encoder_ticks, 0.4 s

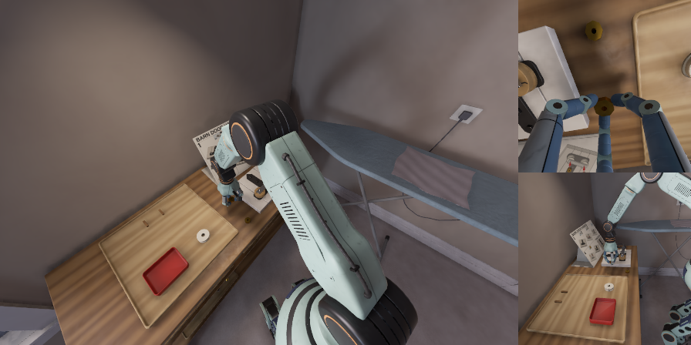R joints -12 44 95 -2 35 -59, 506 112 81, 0 0 -100, 30 95 0, 23, tips 0 -20 146, 17 10 146, -17 10 146. Torso joints 282. Base. Camera 43 177 790, 60 -27 -75, -42 -91 0
1914,2544,3124,2022,2443,1379,23,0,-20,146,17,10,146,-17,10,146,282,0,0,2048

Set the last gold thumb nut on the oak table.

1909,2588,3110,2019,2412,1410,8,0,-9,141,3,1,139,-6,3,141,282,0,0,2048
